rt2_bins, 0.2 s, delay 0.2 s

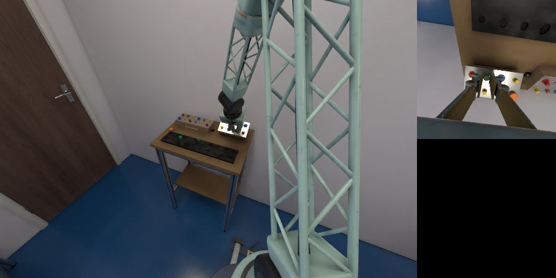R 724 -260 967, 41 -40 -82, 70 71 0, 19. Base. Head -21 39. Camera 60 179 1523, 72 -28 -63, -36 -93 0

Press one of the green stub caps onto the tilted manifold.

0 129 128 126 128 128 128 231 128 128 128 128 128
